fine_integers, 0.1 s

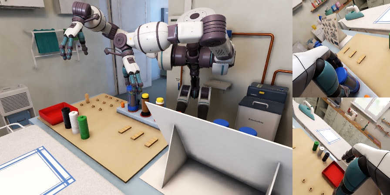R 665 -543 328, 0 0 -100, 100 0 0, 119, tips 21 -13 152, 30 130 154, 6 130 154. L 658 -221 162, 0 0 -100, -60 -80 0, 64, tips 21 -16 153, 30 -100 155, 6 -100 155. Base. Camera 1444 192 479, -85 -36 -38, -38 92 -2
66450,-54282,32811,-22209,-22217,-13,11900,2129,-1349,15194,2995,12960,15360,573,13023,15450,65818,-22145,16151,-29750,10016,26,6398,2132,-1572,15315,3036,-9983,15492,628,-10036,15506,0,0,0

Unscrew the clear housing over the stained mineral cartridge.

66438,-54226,32818,-22213,-22220,-6,11900,2126,-1344,15195,2996,12954,15362,572,13016,15452,65827,-22119,16156,-28320,13527,30,6452,2094,-1535,15321,3033,-10007,15493,632,-10045,15501,-5,6,1
